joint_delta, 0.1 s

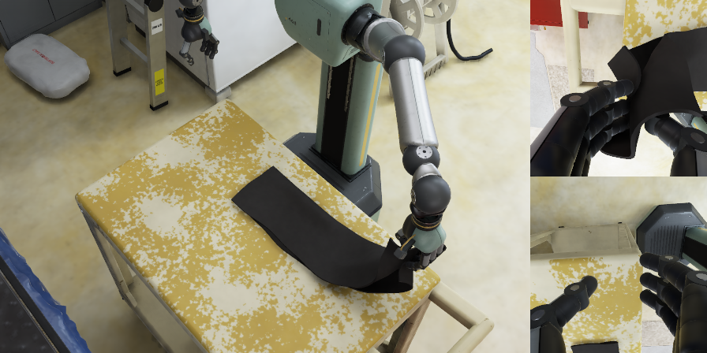R joints 140 43 -119 131 -73 31 -7, 399 -200 1029, 0 0 -100, -100 -1 0, 45, tips 0 -32 145, 23 31 147, 0 31 147, -23 31 147. L joints -39 146 -37 50 -7 75 -146, 499 747 1116, 0 10 -99, -1 -99 -10, 4, tips 0 27 144, 23 5 144, 0 5 144, -23 5 144. Torso joints 670. Camera 1192 1030 2355, -38 -45 -81, -75 67 -1

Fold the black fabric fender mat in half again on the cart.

R500500500500500500500501t500500500i500500500m500500500r500500500 L505504499510499495501496t500483495i500506496m500507496r500506496
